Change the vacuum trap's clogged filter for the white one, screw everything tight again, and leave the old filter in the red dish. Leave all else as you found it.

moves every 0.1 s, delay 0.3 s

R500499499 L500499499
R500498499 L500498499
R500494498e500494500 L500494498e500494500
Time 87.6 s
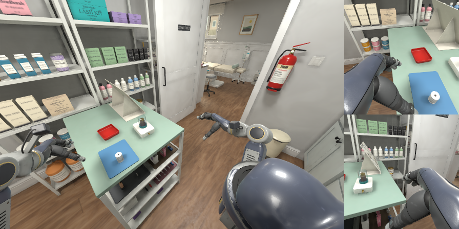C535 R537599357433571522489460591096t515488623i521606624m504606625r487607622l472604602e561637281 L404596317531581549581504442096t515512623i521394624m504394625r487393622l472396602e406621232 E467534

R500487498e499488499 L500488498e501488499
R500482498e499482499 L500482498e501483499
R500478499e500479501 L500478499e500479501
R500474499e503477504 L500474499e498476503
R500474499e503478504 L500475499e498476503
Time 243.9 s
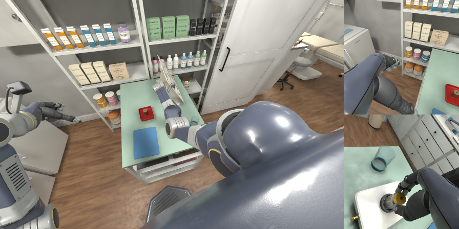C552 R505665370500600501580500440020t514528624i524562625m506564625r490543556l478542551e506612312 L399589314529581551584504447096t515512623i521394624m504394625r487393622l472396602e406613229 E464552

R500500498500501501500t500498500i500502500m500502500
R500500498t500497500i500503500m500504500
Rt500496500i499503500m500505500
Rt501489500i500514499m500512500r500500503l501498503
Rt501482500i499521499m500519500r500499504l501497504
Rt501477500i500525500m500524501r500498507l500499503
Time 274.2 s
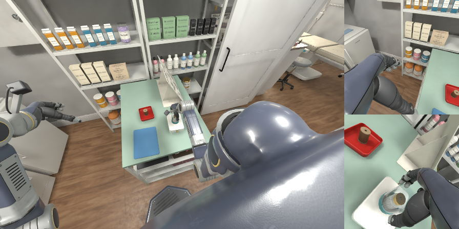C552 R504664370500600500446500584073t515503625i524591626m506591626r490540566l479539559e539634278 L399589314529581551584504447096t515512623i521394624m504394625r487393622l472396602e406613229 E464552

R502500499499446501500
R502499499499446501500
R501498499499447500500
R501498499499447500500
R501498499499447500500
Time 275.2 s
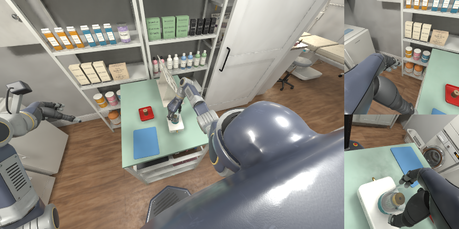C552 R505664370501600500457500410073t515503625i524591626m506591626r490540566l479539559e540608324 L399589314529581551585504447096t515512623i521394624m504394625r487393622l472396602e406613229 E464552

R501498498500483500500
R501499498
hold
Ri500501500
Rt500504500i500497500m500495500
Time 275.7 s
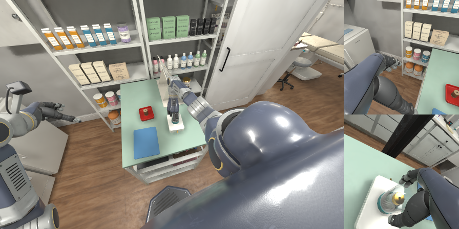C552 R505664370500600500502500400073t515503625i524591626m506591626r490540566l479539559e532600330 L399589314529581551584504447096t515512623i521394624m504394625r487393622l472396602e406613229 E464552

hold
Rt500504500m500495500
Rt500504500i500497500m500495500
Rt500504500i500497500m500495500
Rt500504500i500497500m500495500
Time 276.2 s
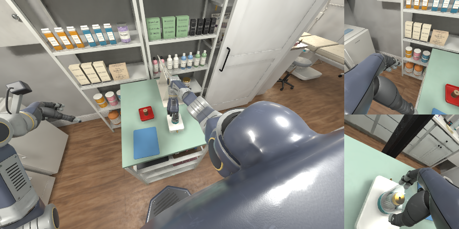C552 R505664370500600500501500400065t515507625i524588626m506586626r490540566l479539559e531600330 L399589314529581551584504447096t515512623i521394624m504394625r487393622l472396602e406613229 E464552

Rt500504500i500496500m500495500
Rt500504500m500495500
Rt500504500i500496500m500500499
Rt500499500i500495500
R501500499500505500500
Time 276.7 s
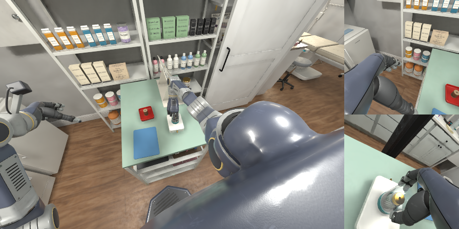C552 R505664370500600500501500400054t515512625i524583626m506580626r490540566l479539559e531600330 L399589314529581551584504447096t515512623i521394624m504394625r487393622l472396602e406613229 E464552

R500502498500512500500i500499500
R500502498501526500500t500510499i499496499m500495499r500501499l500500499
R500501499501541500500t501521497i499491499m500491499r500500497l500500497e525518487
R501500498500550500500t502527495i499487498m500488498
R501499498500552501500t503525495r500500497
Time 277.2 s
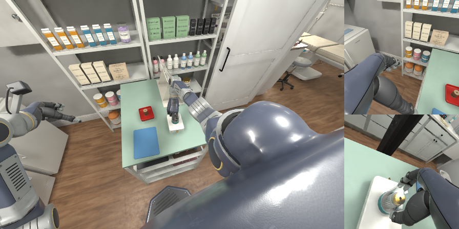C552 R505665370501600500480500402052t515512624i524579626m506580625r490540566l479539559e534603329 L399589314529581551584504447096t515512623i521394624m504394625r487393622l472396602e406613229 E464552

R501499497500553501500t504527494i498485497m500487497r500500497l501501498
R500499497500553500500i498486498r500500497l501501498
R500499497500552500500r500500497l500501498
R500499497500552500500t505527495r500500497l500500498
R500499497500553500500
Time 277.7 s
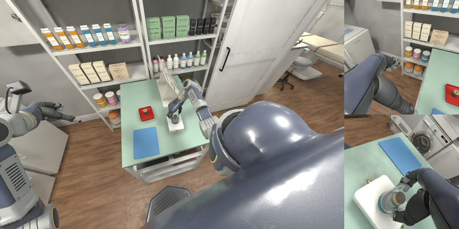C552 R505665370500600500404500471048t513515624i524578625m506578625r490540561l479540555e546620311 L399588314529581551584504447096t515512623i521394624m504394625r487393622l472396602e406613229 E464552

R500499497500553500500r500501498l500501498
R499499497500552500500
R499499497500552499500
R499499497501552499500t505527495r499501499l500501499
R498499498501551500500
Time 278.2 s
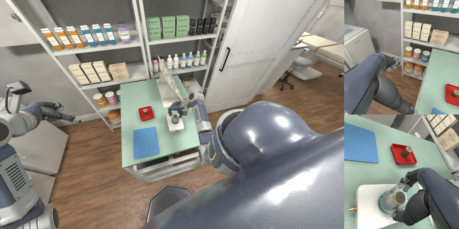C552 R505665370500600499424501565048t514515624i524579626m506578625r491541557l478541552e542633285 L399588314529581551584504447096t515512623i521394624m504394625r487393622l472396602e406613229 E464552

R498499498500550500500e487501487
R498499498500549499500t505527494r500501499
R498499498500550499500e487499511
R498499499500551499500
R498499499500552499500
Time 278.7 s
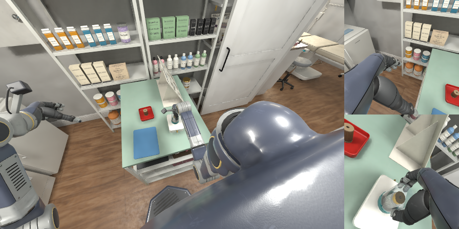C552 R505665370499600499501501600048t515515625i524579626m506578625r490542556l478542551e535635275 L399589314529581551584504447096t515512623i521394624m504394625r487393622l472396602e406614229 E464552

R498499499500553499500
R498499500500553499500
R499499500500552499500
R499499500500552499500
R500498501499553500500
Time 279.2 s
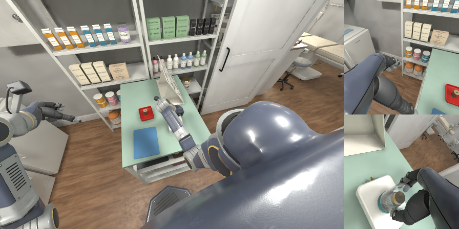C552 R505665370499600500585501553048t515515625i524579626m506578625r490542556l478542551e524631290 L399589314529581551585504447096t515512623i521394624m504394625r487393622l472396602e406613230 E464552

R500498500499543500500
R499498499499521499500
Rt510527494r500501500
R500498498500501500500
hold
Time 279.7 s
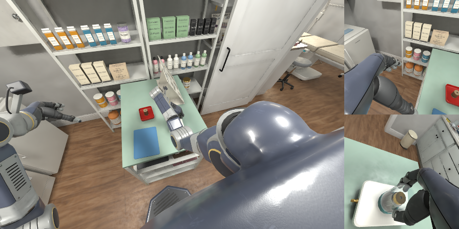C552 R505665370501600500598500478048t511515624i525578626m507578625r490542556l478542551e512620305 L399589314529581551585504447096t515512623i521394624m504394625r487393622l472396602e406613229 E464552

hold
Rt511527494i497486497m499486496
hold
R501497500
hold
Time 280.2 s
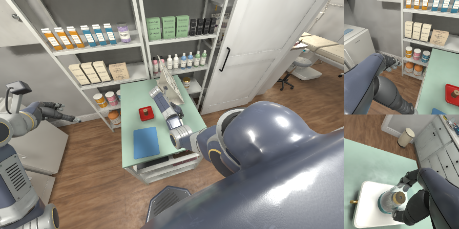C552 R505665370501600500598499478048t512515624i525578626m507578625r490543556l478542551e511620305 L399589314529581551584504447096t515512623i521394624m504394625r487393622l472396602e406613229 E464552

hold
R501497500501505500500
R501497499501509500500
R501497500500511500500t511527494
R501497500500510500500
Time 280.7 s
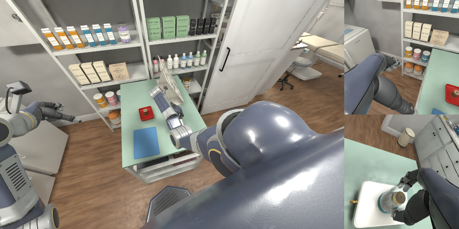C552 R505665370500600500597500476048t513515624i524579625m506578625r490543556l478542551e511619306 L399589314529581551584504447096t515512623i521394624m504394625r487393622l472396602e406613229 E464552

R501497499500507500500
Rt514527494m499486496
hold
hold
hold
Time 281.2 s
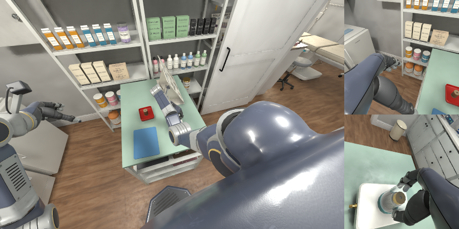C552 R505665370500600500594500465048t512515624i525578625m506578625r490543556l478542551e510617308 L399589314529581551584504447096t515512623i521394624m504394625r487393622l472396602e406613229 E464552

hold
R502496499t514528493
hold
hold
hold
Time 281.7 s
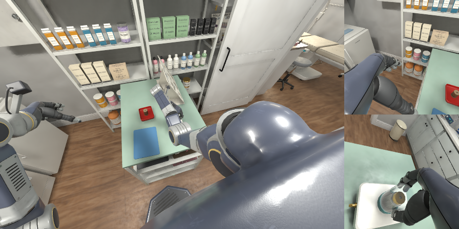C552 R505665370500600500594500465048t514515625i525578625m506578625r490543556l478542551e510617308 L399589314529581551584504447096t515512623i521394624m504394625r487393622l472396602e406613229 E464552

hold
hold
Rt509528494i497485498m499488497
Rt504514498i499492499m500494498
Rt499500500i501500500m501500500
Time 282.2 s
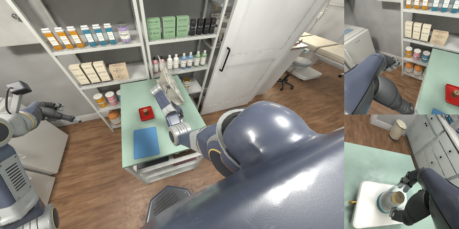C552 R505665370500600500594500465048t517514625i524579625m506577625r490543556l478542551e510617308 L399589314529581551584504447096t515512623i521394624m504394625r487393622l472396602e406613229 E464552

Rt500499500i500501500m500502500
Rt501498500i500503500m500503500
Rt501497500i500504500m500504500
Rt500493500i500508500m500507500r500499502l500499501
Rt499486499i499515500m500515500r500500504l501497503
Rt499482499i499519500m500519500r500499504l500499503
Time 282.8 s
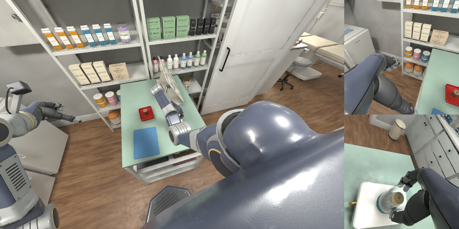C552 R505664370500600500593500464057t517510625i525583625m506581625r490543556l478542551e510617308 L399589314529581551584504447096t515512623i521394624m504394625r487393622l472396602e406613229 E464552

Ri499512500r500497504l501498505
Rt499494500r500498504
Rr500498503l500499504
Rr500500502l500500502
Rr500500502l500500502
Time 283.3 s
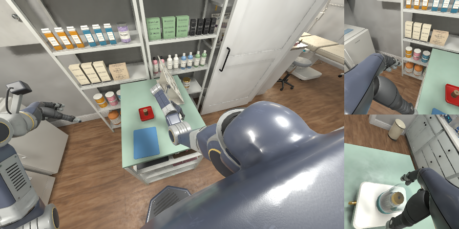C552 R505664370500600500593500464094t515491624i523601626m506601625r490540562l479539557e510617308 L399589314529581551584504447096t515512623i521394624m504394625r487393622l472396602e406613229 E464552

R501498499e496498499
R500492499501497500500r500500502e488498494
R499481499500492500500e481498489
R501472497501482500500e488506482
R502464495505470500500e504518474
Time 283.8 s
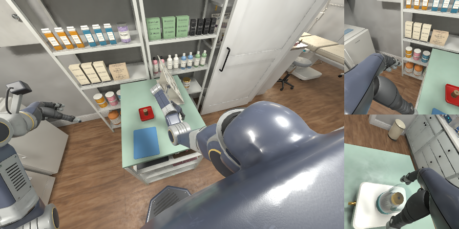C552 R505663370500600501594500465093t515492624i523599626m506601625r490540565l479539560e507617307 L399589314529581551584504447096t515512623i521394624m504394625r487393622l472396602e406613229 E464552

R503464492510464500500
R504469488517466501500
R505473485522470501500
R505475483524472499500
R504476484525473496500
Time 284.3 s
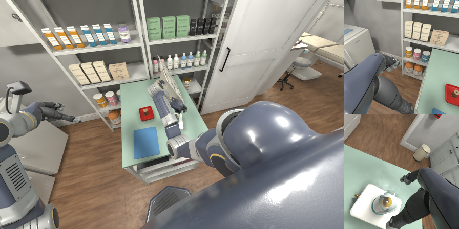C552 R506646368496599515599502517093t515492624i523599626m506601625r490540566l479539560e512627291 L399589314529581551584504447096t515512623i521394624m504394625r487393622l472396602e406613229 E464552

R503477485525474495500
R503480487522478495500
R502485489518484495500
R501491493512490496500
R500496497505495498500
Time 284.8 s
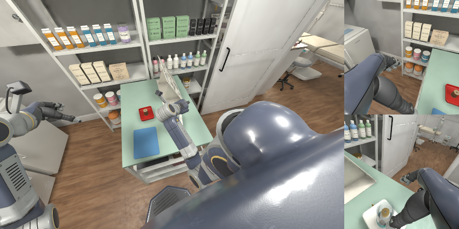C552 R508632362485584552578478558093t515492624i523599626m506601625r490540566l479539560e537635266 L399589314529581551584504447096t515512623i521394624m504394625r487393622l472396602e406613229 E464552

R500499499
hold
hold
hold
hold
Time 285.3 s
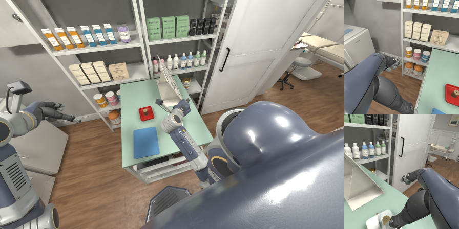C552 R508629360483579559572469563093t515492624i523599626m506601625r490540566l479539560e543634260 L399589314529581551584504447096t515512623i521394624m504394625r487393622l472396602e406613229 E464552

R501501499
R501502499
hold
hold
hold
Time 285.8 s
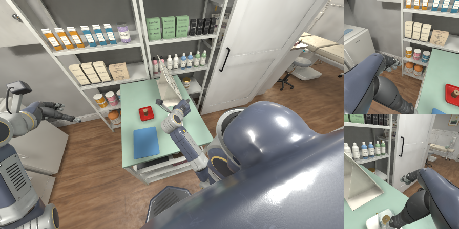C552 R508630360483579559572469562093t515492624i523599626m506601625r490540566l479539560e543634259 L399589314529581551584504447096t515512623i521394624m504394625r487393622l472396602e406613229 E464552

hold
hold
hold
hold
hold
